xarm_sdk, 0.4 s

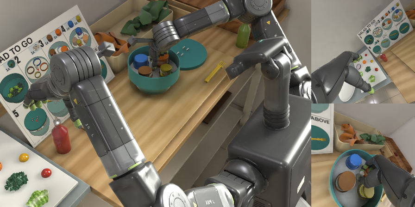R 568 -100 104, 0 1 -100, 71 -70 0, 3, tips 18 34 124, 20 58 125, 6 45 62, -10 43 56, -22 42 51. L 470 399 334, 0 0 -100, -100 0 0, 96, tips 15 12 123, 21 -106 124, 4 -106 125, -13 -107 122, -28 -104 102. Base. Camera -46 742 962, 41 -57 -71, -80 -60 2
right.set_servo_cartesian([567.6, -99.6, 104.1, -179.7, -0.2, 45.4])
right.set_gripper_position(25)
right.move_thumb(18.4, 33.9, 123.6)
right.move_index(19.9, 58.3, 125.4)
right.move_middle(6.3, 45.1, 62.5)
right.move_ring(-10.1, 43.4, 55.6)
right.move_little(-21.8, 42.0, 50.7)
left.set_servo_cartesian([470.4, 398.6, 333.5, 179.9, -0.1, -90.0])
left.set_gripper_position(850)
left.move_thumb(15.0, 12.0, 123.1)
left.move_index(21.1, -105.6, 124.2)
left.move_middle(4.0, -106.2, 125.3)
left.move_ring(-12.6, -106.9, 121.5)
left.move_little(-28.2, -104.4, 102.2)
base.move(0.0, 0.0, 0.0)

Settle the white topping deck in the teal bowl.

right.set_servo_cartesian([566.9, -99.1, 105.3, -179.8, 0.0, 37.0])
right.set_gripper_position(0)
right.move_thumb(23.2, 53.0, 115.9)
right.move_index(19.7, 39.3, 117.1)
right.move_middle(6.3, 45.2, 62.5)
right.move_ring(-10.2, 43.7, 55.3)
right.move_little(-21.1, 41.3, 50.7)
left.set_servo_cartesian([470.3, 399.0, 333.5, 179.9, -0.1, -90.0])
base.move(-0.1, -0.2, 0.0)
